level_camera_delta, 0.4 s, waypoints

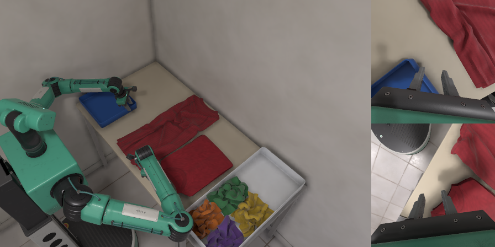R -183 1407 762, 4 100 4, 13 -5 99, 38. L -345 1409 1235, 24 97 11, -11 14 -99, 39. Base. Camera 1543, 0 79 61, 100 0 0

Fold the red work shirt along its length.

R456503559505541498500 L472499398509540515498 B500500500
